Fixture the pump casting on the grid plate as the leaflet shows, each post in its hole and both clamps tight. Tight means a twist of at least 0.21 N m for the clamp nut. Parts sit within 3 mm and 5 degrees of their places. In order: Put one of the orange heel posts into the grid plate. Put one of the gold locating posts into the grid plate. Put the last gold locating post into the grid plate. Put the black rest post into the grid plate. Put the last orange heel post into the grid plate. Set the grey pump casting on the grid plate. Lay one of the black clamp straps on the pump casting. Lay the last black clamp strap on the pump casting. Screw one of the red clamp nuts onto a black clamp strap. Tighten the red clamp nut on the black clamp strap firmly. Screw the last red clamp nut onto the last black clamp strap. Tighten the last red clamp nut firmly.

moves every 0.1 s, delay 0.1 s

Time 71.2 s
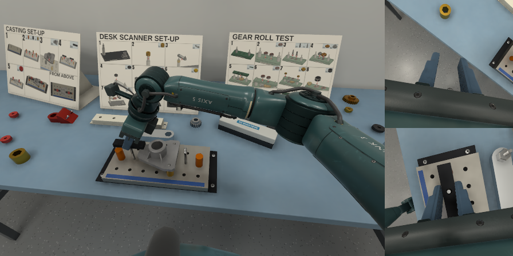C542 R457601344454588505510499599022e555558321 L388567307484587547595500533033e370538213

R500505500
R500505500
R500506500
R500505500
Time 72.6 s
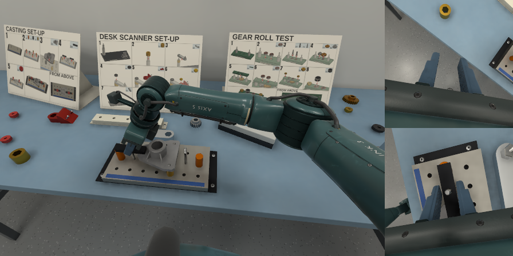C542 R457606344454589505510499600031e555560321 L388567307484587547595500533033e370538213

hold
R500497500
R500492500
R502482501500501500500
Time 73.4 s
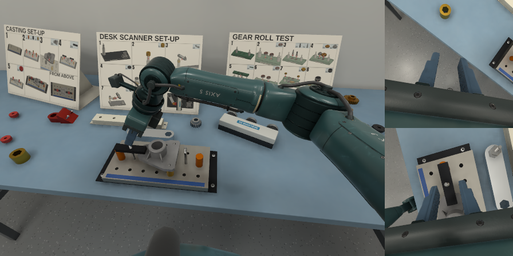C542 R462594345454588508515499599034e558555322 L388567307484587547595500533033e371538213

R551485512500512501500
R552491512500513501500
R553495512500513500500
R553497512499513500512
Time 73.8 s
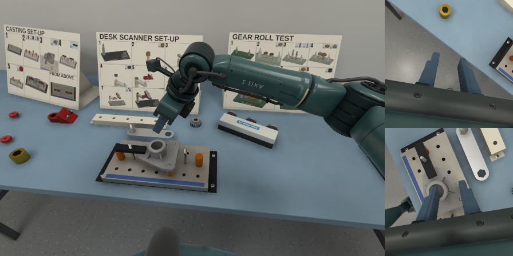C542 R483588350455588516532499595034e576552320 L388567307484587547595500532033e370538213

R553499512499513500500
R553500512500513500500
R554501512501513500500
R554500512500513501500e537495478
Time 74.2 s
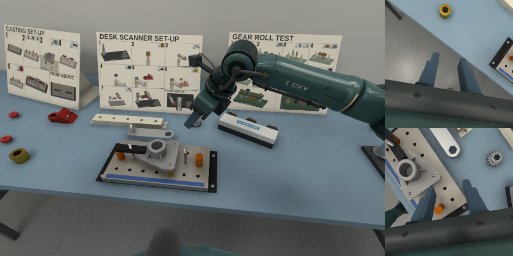C542 R505587356458587525550500587046e594552314 L388567307484587547595500533033e370538213

R553501512500513501500
R553502513500513500500
R553503512500513500500
R550504511500512500500
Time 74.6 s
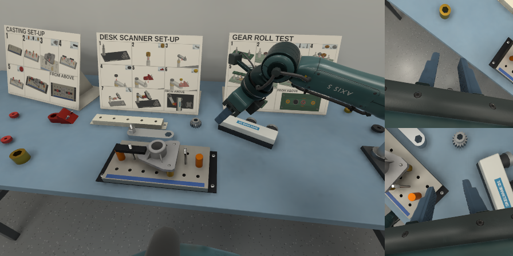C542 R527588361462587532565500576046e609551304 L388568307484587547595500533033e370538213

R545505510501511500500
R534507508501508500500
R520509504500505500500
R508508502
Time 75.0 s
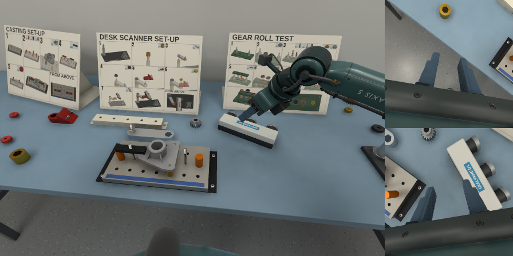C542 R544590365467586538575500566046e618551295 L388568307484587547595500533033e370538213

hold
R500501500
hold
R500500500
B501499499
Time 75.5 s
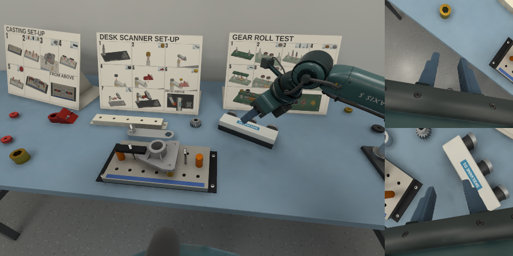C542 R545592365467587538576500565046e619552294 L388568307484587547595500533033e370538213

B504494495
B508487488
B512481482
B515475477
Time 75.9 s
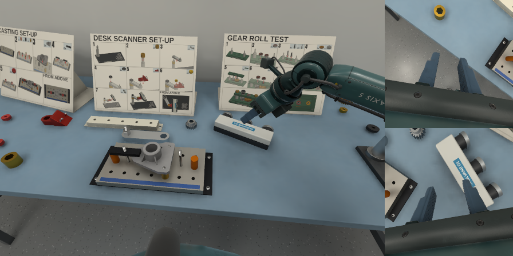C542 R542589366468587538577500564046e613549294 L384565310485587547595499531033e364536215

B518470473
B521466469
B522464467
B523463466
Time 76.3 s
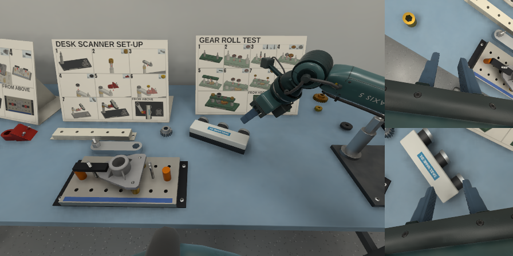C542 R545588362468587538577500564046e616548290 L388564306485587547595500531033e367535209

B522463466
B521465467
B520468470
B517472474
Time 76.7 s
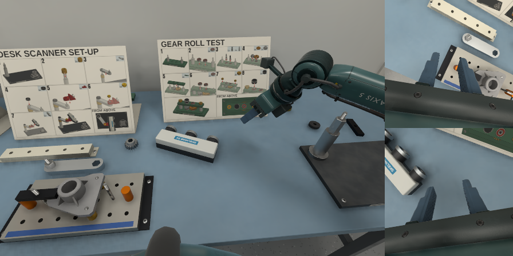C542 R546589359468587538577500564046e616548287 L388564304485587547595500531033e367535208

B514477479
B511483484
B507490490
hold
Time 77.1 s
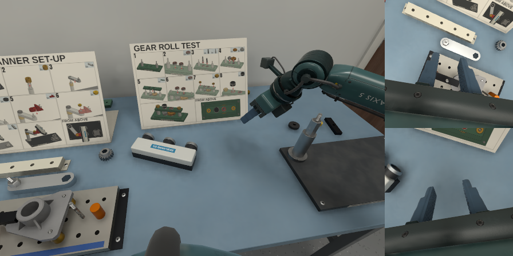C542 R542593362467586538576500565046e615552291 L385568304484587547595500533033e367539209

hold
R500499500 B500500500
R505500503500501500500
R511501508500503500500
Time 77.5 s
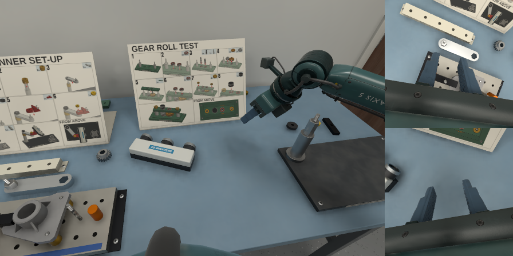C542 R542593362467587538576500566046e616552291 L385568303484587547594500533033e368539209

R521501515500506500500
R530501521500508500500
R539502526500510500500
R544503529500512500500
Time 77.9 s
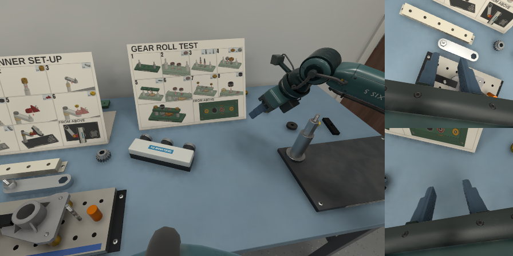C542 R551593369471587540581500558046e617552290 L385568303484587547594500533033e367539209

R547502528500512500500
R548502526500512500500
R550502523500513500500
R552502521501514499500
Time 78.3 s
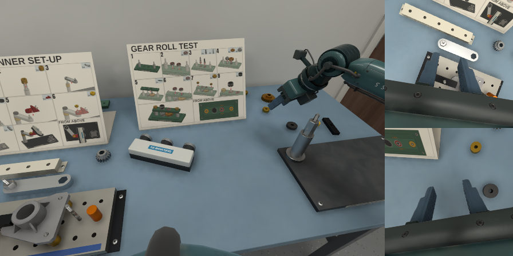C542 R571594380478587545590501543046e617552289 L385568303484587547594500533033e367539209

R553502517501513499500
R554502512500513500500
R555502506500513500500
R555501500501513500500
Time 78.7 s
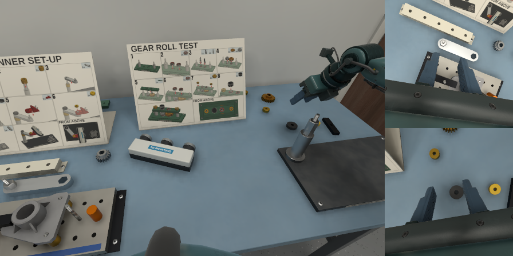C542 R593595387487587548597501526046e618552288 L385568303484587547594500533033e367539209

R555502495501513499500
R553504492500513499500
R550510491500512500500
R547516491500511500500e506499491
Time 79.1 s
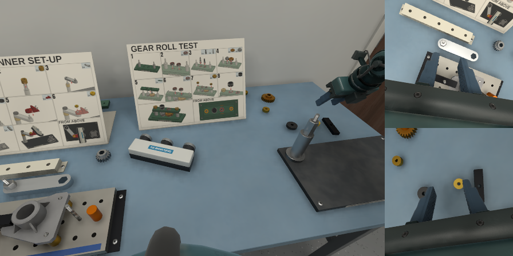C542 R616596385496586550600500507046e622551283 L385568303484587547594500533033e367539209

R537523493500508500500e504499492
R526527495500506500500e501504497
R513524497
R505518499
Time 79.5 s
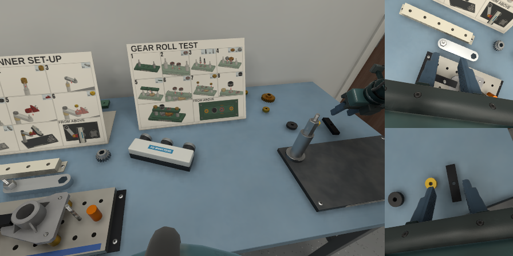C542 R630606383501587550600501496046e623552280 L385568303484587547594500533033e367539209

R500509500
hold
hold
hold
R500503501500500500488
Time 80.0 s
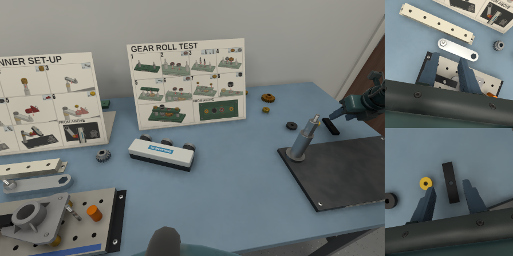C542 R630610383502586550600500496046e623554280 L385569303484587547594500533033e367539209

R501508503
R501515505
R501520506501500499500
R500521507
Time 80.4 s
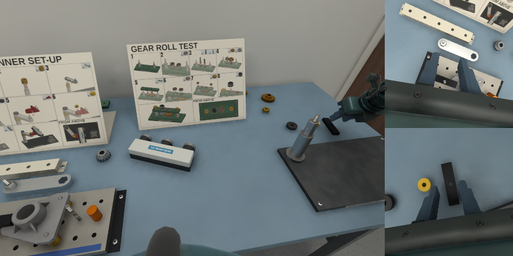C542 R630613384502586550600500496034e622555282 L385568303484587547594500533033e367539209

R501520506
R500516505
R501510503
R500505501
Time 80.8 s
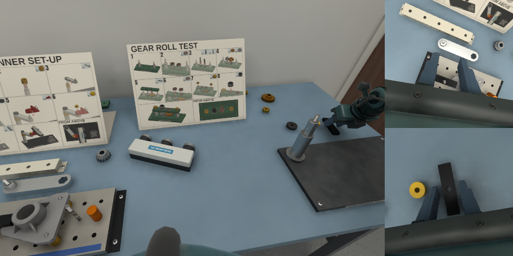C542 R631621386502586551600500496034e619559285 L385568303484587547594500533033e367539209

hold
hold
R500500500500500500466
hold
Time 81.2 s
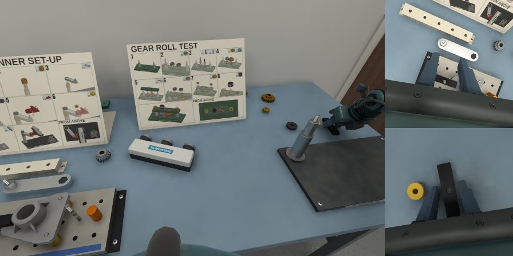C542 R630622386502586551600500496034e619559285 L385568303484587547594500533033e367539209

hold
hold
hold
hold
R500495500
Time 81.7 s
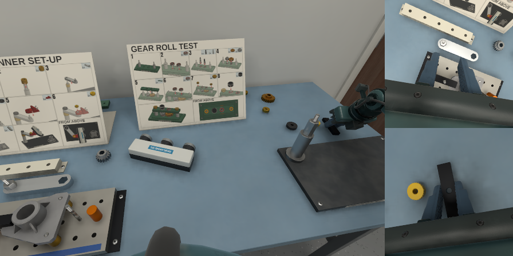C542 R631622386502586551600500496022e619559285 L385568303484587547594500533033e367539209

R500488500
R499475500500502500500
R496464500500503500500
R488456500500507500500
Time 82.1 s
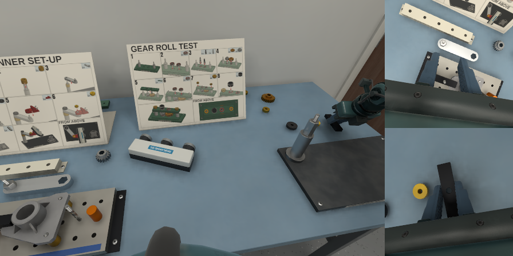C543 R630613385504586551600500493022e618555283 L384566305485587547595500532033e365537211

R481455498500513500500
R472458497500519500500
R467462496500523500500
R463465496500524500500
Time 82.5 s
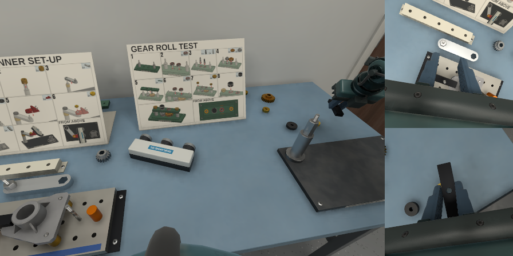C542 R621598385514586549597499474022e622551283 L385568303484587547594500533033e367539209

R462468495500525500500
R465471495500524500500
R469476496500520500500
R478483497500514500500
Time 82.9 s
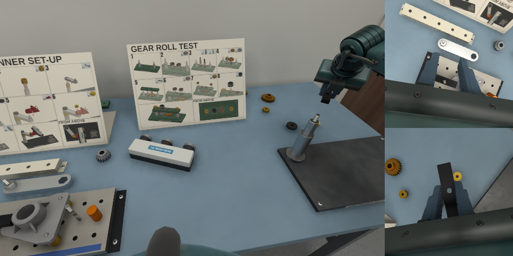C542 R607585383530586542582500443022e618548289 L385568303484587547594500533033e367539209

R486489498500509500500
R494495499500505500500
R497498500
hold
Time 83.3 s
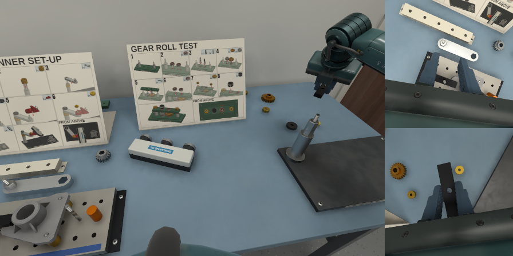C542 R602581382534586538575500434022e614547294 L385568303484587547594500533033e367539209

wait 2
B500501500
B500504500
B499507500
B499510500
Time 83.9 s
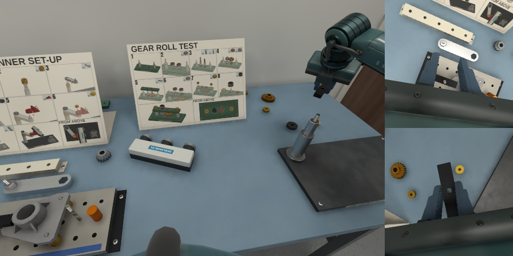C542 R601581382534586538575500434022e613547294 L384568303484587547594500533033e367539209

B498512500
B498515500
R500499500 B498518500
B498520500
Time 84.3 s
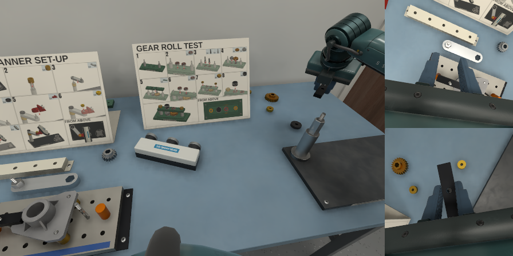C542 R600577380534586538575500434022e612543292 L383564301484587547594500533033e366535207

B498523500
B497525500
B497527500
B497529500
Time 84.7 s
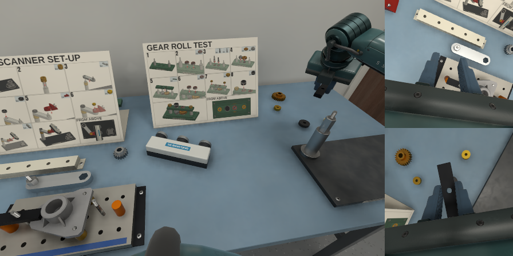C542 R601577381535586538574500433022e612543292 L383565304485587547595500532033e365535210

B497532500
B496533500
B496535500
B496536500
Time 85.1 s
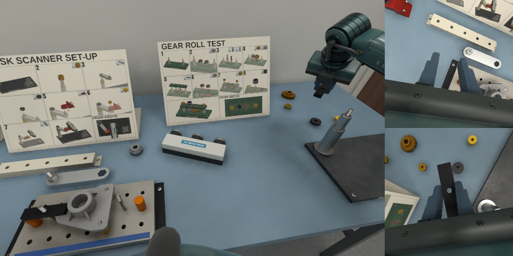C543 R599579380535586538574499433022e610545291 L381567303485587547595500532033e362537210

B496538500
B496539500
B496540500
B495540500
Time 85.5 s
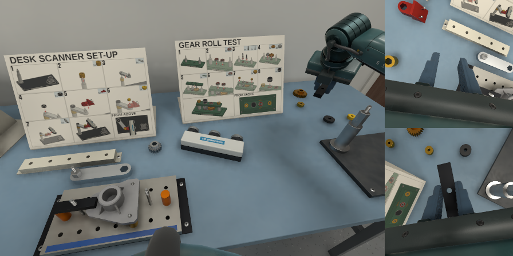C542 R593579384534586538575499434022e605545295 L376567304484587547594500533033e359537210

B495541500
B495541500
B496542500
B496541500
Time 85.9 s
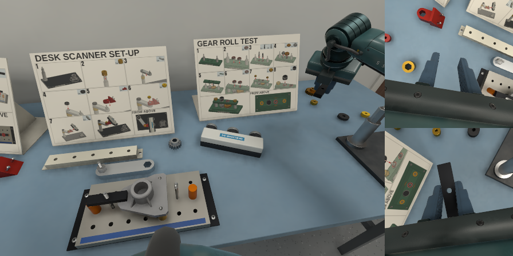C541 R600574385535586538574500433022e611541296 L382562307484587547595500532033e364533213

B496541500
B495541500
B495541500
B496540500
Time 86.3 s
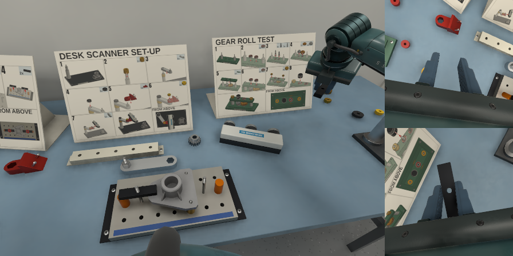C543 R600578383534586538574499433022e611545294 L382566305484587547595500532033e364536211

B496538500
B496537499
B496536499
B496535500
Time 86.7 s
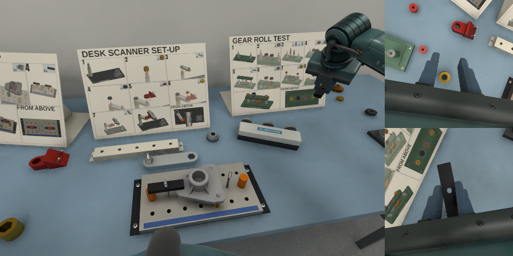C543 R603580376535586537573499431022e612546287 L383568304486587547595500530033e363538210

B496533501
B497531500
B497529500
B497527500
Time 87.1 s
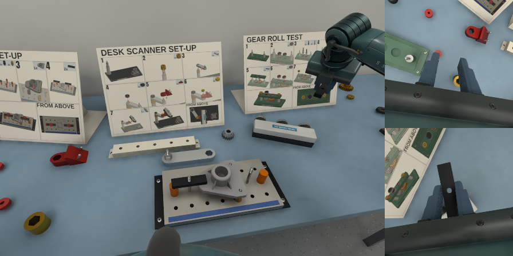C542 R600577381535586538574499433022e612544293 L383565304485587547595500532033e365535210

B497524500
B498522500
B498520500
B498517500
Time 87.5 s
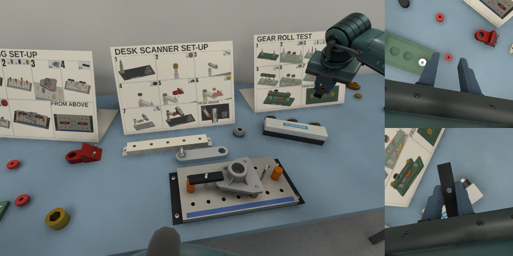C542 R602578382534586538575499433022e613545294 L384566303484587547595500532033e366537210

B498514500
B499511500
B499509500
B499506500
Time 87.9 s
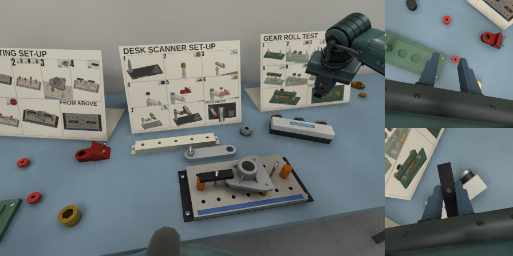C542 R603576382534586538575499433022e615543294 L386564304484587547595500532033e368535210

B499504500
hold
hold
hold
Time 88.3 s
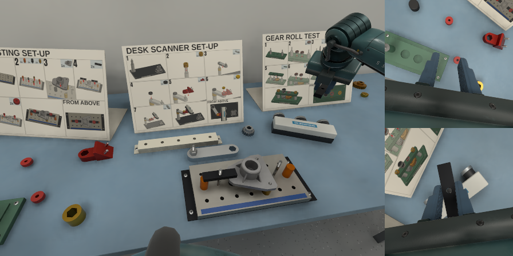C542 R601577379534586538575499433022e613544291 L384565300484587547595500532033e366535207

R497500496500501500500
R493501490500503500500
R486503482500506500500
R479504475500509500500
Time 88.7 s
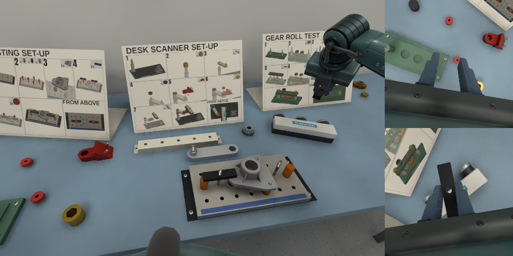C542 R599578376535586537573500431022e613544290 L384565300484587547595500532033e366535207

R473506467500512500500
R470507462500514500500
R468508460499515500500
R467507460499514500500
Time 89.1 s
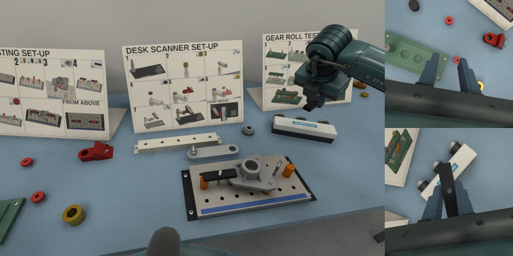C542 R588580362541586531560500420022e614545289 L384565300484587547595500532033e366535207

R467508459499514500500e494498507
R467508459500514500500e494489508
R467508459500515500500e491485511
R467508460499515501500e489483513
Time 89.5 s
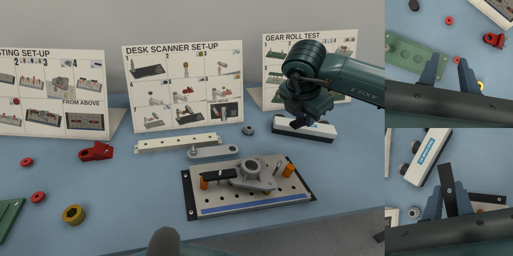C542 R575584345547586522542500409022e612545291 L384565300484587547595500532033e366535207

R467510461499514501500e486483515
R468511461499514500500e483483516 Le501498499
R471513465500512500500e483485515
R477514471500510500500e483487513 Le499504500
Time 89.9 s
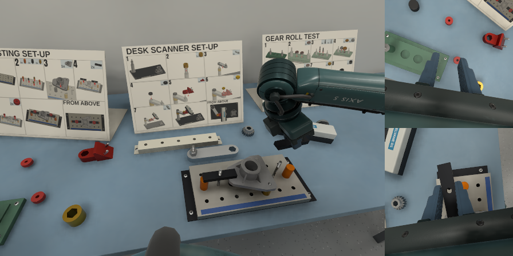C542 R562589329550586512524500403022e606538297 L384565300484587547595500532033e366535207

R485513482499507500500e489490509
R493511491e493494505
R498506497
hold
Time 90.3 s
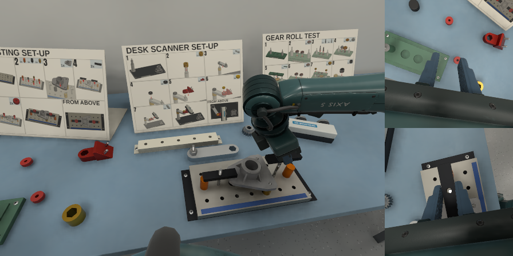C542 R557593323551586507516499401022e601534301 L384565300484587547595500532033e366536207

hold
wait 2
R499501500501500501500
R499503500e499495500
R499504500e498494501
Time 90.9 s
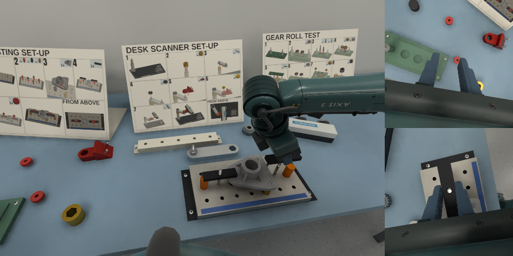C542 R557593323550586508516500401022e601534301 L384564300484587547595500532033e366536207

R499504501e496495502
R499505500e496495502
R500505500e497494501
R500505500e497495501
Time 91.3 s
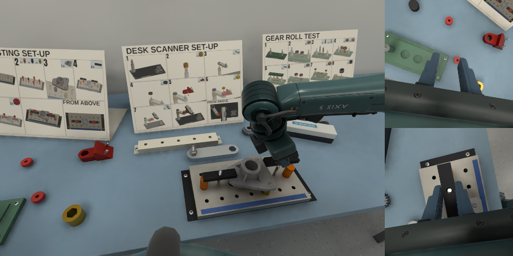C542 R556596323550586508516500401022e600532301 L384565300484587547595500532033e366535207

R500505500e497495501
R500504500e498498501
R500505500
R500505500
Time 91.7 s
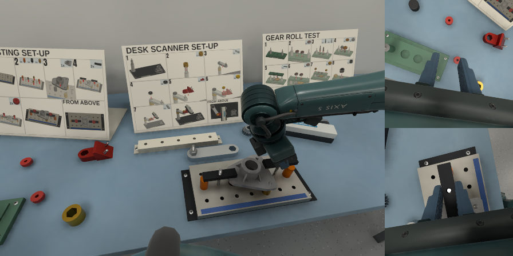C542 R556598323550586508516500401022e600530302 L384565300484587547595500532033e366535207

R500505500
R500505500
R500505500
R500505500
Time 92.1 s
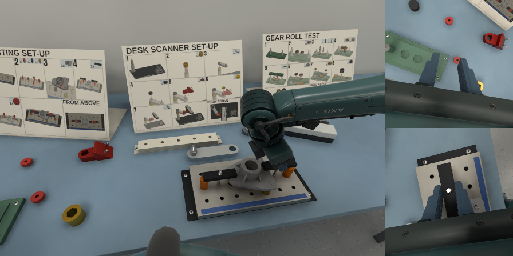C542 R556600323550586508516500401022e599531302 L384565300484587547595500532033e366535207

R500505500
R500505500
R499504500
R499503500
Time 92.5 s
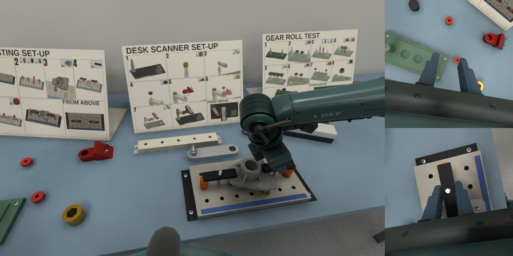C542 R557603323550586508516500401022e599533302 L384565300484587547595500532033e366535207

hold
hold
R500500500500500500500
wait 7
R500500500500500500512 L500500501500500500522
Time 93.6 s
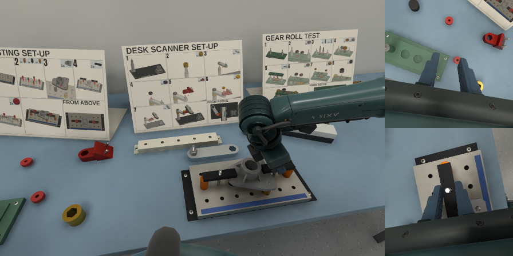C542 R556603323550586508516500401022e599533303 L384565300484587547595500532033e366535207

L498503504499497499500
R500499500 L496506508497493499500
R500496500 L492512516493488497500
R500490500 L489517524490482495500
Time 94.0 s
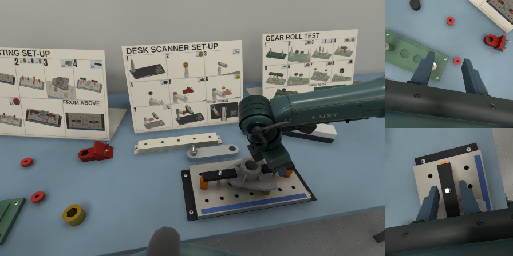C542 R556603323550586508516500401034e599533303 L383566302483588544593499537051e365536210

R503479501500497501500 L487522531489477493500
R507469503500492501500 L485525535488474492500
R515466505500482500500 L485525536488473491500
R521468507500474500500 L486526536489472490500
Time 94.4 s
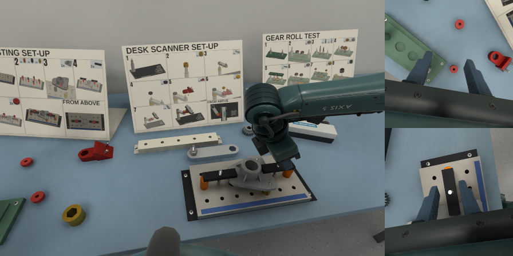C542 R558595323549587511521500402034e602529300 L378574314481595524577499563055e364541232

R525472508500470500500 L487528536491473489500
R525476509500470500500 L489531534493475489500
R524479509500469499500 L490535529495479490500
R524479508500469499500 L492538524496482492500
